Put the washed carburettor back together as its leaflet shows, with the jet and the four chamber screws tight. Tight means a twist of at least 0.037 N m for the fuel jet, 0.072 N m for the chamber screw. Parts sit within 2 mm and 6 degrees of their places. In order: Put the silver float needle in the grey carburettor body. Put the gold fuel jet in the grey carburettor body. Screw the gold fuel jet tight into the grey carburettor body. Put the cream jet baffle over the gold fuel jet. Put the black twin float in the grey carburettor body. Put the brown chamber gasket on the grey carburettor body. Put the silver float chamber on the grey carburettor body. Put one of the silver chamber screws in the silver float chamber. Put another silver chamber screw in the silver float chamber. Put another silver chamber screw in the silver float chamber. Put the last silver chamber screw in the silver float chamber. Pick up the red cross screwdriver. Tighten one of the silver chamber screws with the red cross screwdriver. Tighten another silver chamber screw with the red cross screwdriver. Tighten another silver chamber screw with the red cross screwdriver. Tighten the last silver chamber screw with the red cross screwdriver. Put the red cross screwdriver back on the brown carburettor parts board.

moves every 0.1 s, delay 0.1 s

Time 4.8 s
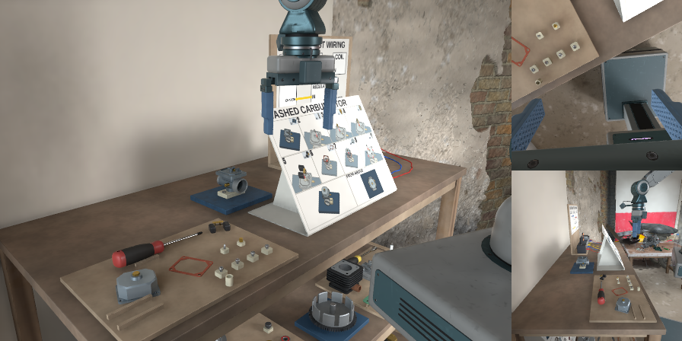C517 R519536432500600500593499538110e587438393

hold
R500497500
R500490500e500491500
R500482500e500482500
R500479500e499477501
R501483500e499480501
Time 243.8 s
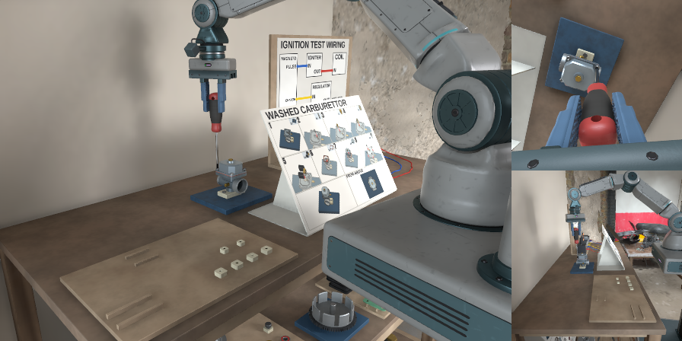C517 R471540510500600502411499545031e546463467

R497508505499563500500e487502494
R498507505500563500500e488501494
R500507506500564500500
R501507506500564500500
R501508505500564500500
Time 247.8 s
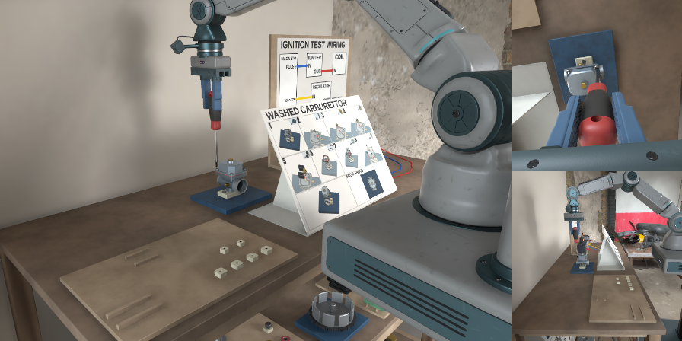C517 R471538511500600501425499566031e545463465

R505501498500442499500
R503505500500462500500
R501509500500484500500
R500508500
hold
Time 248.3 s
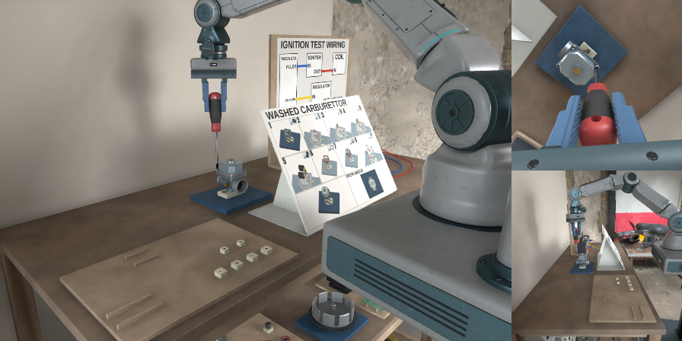C517 R473540510499600501400499495031e549464469

hold
hold
R498506501499523500500
R496507501500546500500
R495507501500558500500
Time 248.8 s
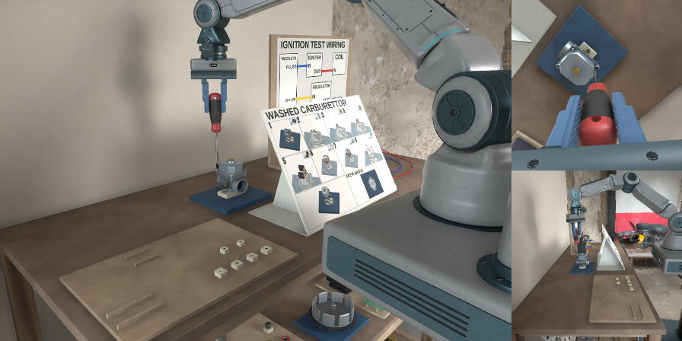C517 R472540510499600502400499504031e549464468

R495507502500559500500e489501494
R496507504499559501500
R497507505499559501500
R497507505499559500500
R497507505500560500500
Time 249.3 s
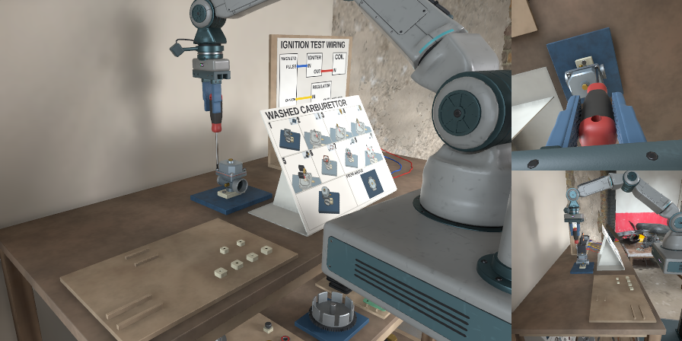C517 R471540512501600501459499591031e542463464

R499507505500560500500
R500507504500560501500
R501507504500559501500
R502507504500559501500
R502507504500559501500
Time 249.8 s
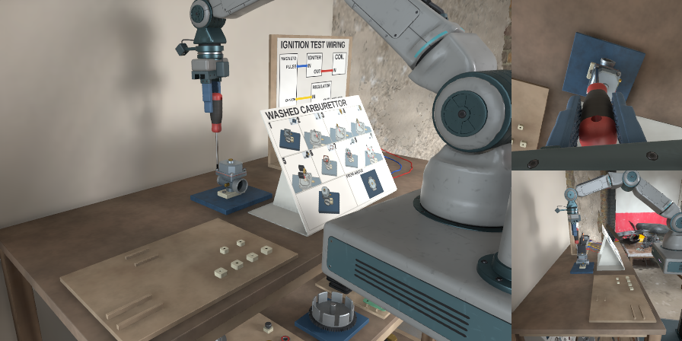C517 R471540514501600500548499588031e538463461

R503507503500560500500
R503507502500560500500
R504508501500560500500
R505507500500560501500
R498500501500491500500
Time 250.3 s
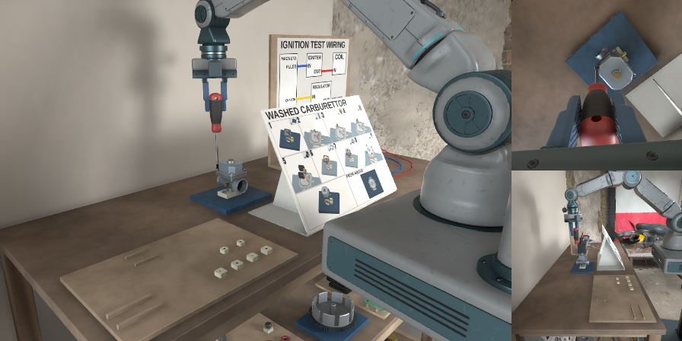C517 R473540515501600499600499506031e535461457

R496500501
hold
hold
hold
R500496501500498500500
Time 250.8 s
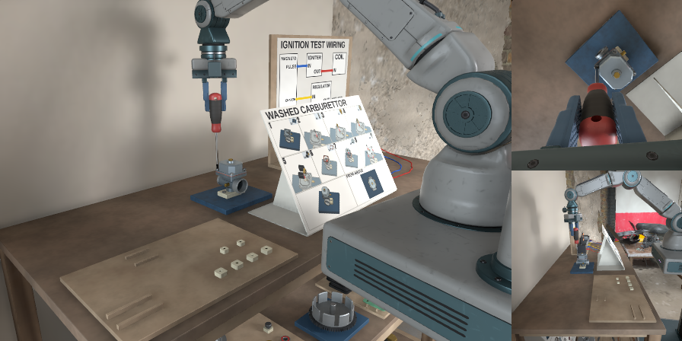C517 R473540515501600499599499514031e535462457

R500490501500493500500
R499483500500483501500
R499475499501472501500
R502477497500462500500
R504485497500455499500
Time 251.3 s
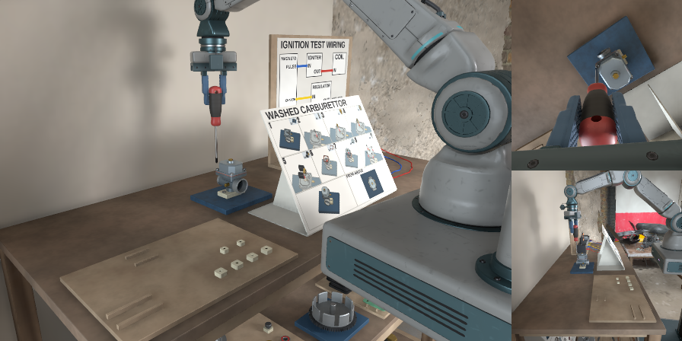C517 R473534515500600499594500535031e536460457

R509491496500449499500
R515494493500445500500
R518498493499444500500
R520500493499445500500
R519501494500447500500
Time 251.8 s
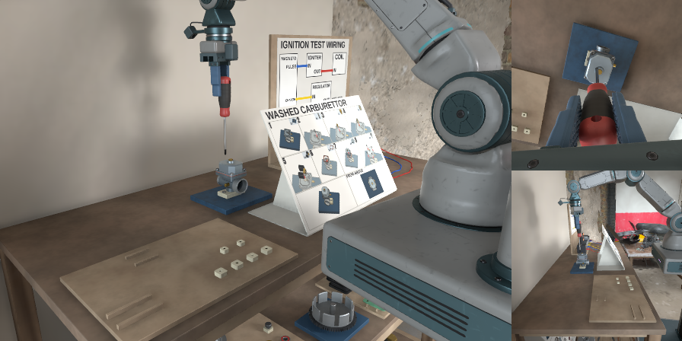C517 R477529513501600500532499595031e544456457

R519500493500450500500
R520500493500449500500e524491502
R520503494500447500500e526492503
R517507494500449500500
R511510495500455500500
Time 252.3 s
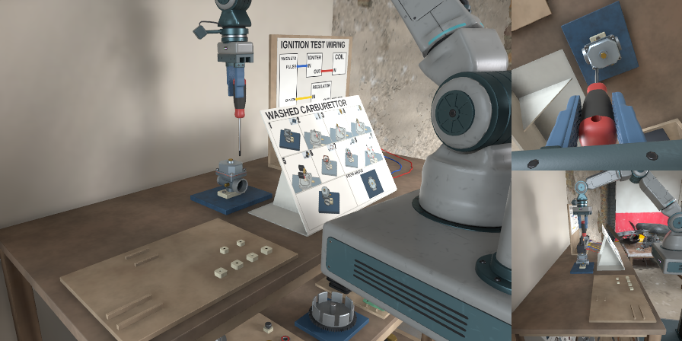C517 R488531509500600501436499577031e558450458

R505510496500467500500
R502507498500479500500
R501504499500490500500
R500501500
hold
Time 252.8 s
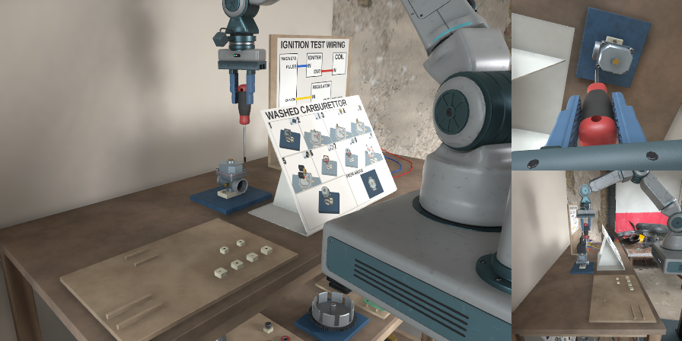C517 R490534507500600501410499544031e560450460

hold
R500502501
R500505501500499500500
R500507501
R500508501
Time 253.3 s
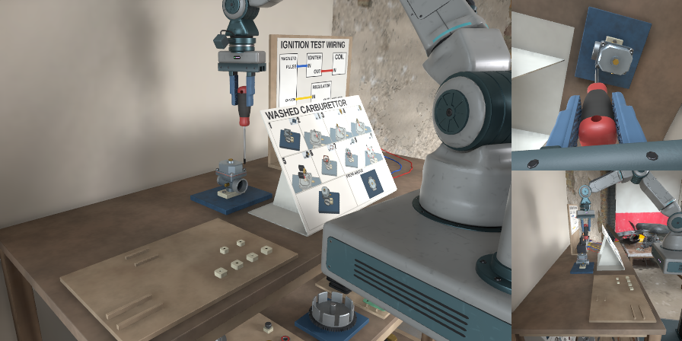C517 R490536508500600501410499543031e560451460

R500510501
R500512501500503500500
R499509502500522500500
R498505502500543500500
R497505504500555499500
